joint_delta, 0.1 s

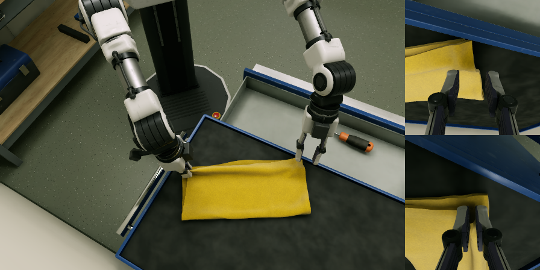R joints 105 -9 34 14 -67 -71, 758 -107 992, 6 20 -98, -96 28 0, 7. L joints 107 0 35 15 -51 -37, 828 200 1024, 36 -20 -91, 50 87 0, 30. Torso joints 700. Camera 1087 -117 1766, -47 9 -88, 28 96 -5

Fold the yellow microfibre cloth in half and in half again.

R499502497499497499501
